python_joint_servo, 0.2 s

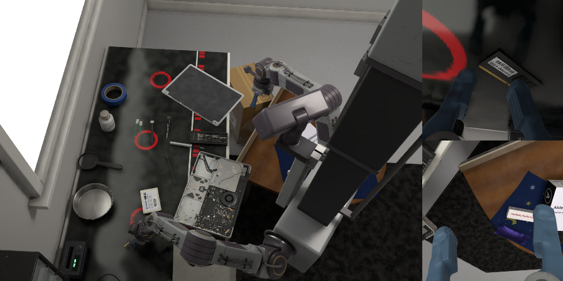R joints 159 6 -14 91 2 -68 -17, 410 -329 204, 0 0 -100, 0 -100 0, 72. L joints 136 31 10 95 28 -11 -15, 486 364 28, 38 13 -92, -33 95 0, 30. Torso joints 305. Base. Camera 27 641 1491, 28 -45 -85, -82 -58 4
right.servo_j([2.784, 0.108, -0.245, 1.585, 0.036, -1.183, -0.300])
right.gripper.move(0.072)
left.servo_j([2.365, 0.533, 0.176, 1.654, 0.489, -0.196, -0.254])
left.gripper.move(0.030)
torso.move(0.305)
base.move(0.000, 0.000, 0.000)

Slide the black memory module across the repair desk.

left.servo_j([2.264, 0.512, 0.178, 1.455, 0.451, -0.291, -0.300])
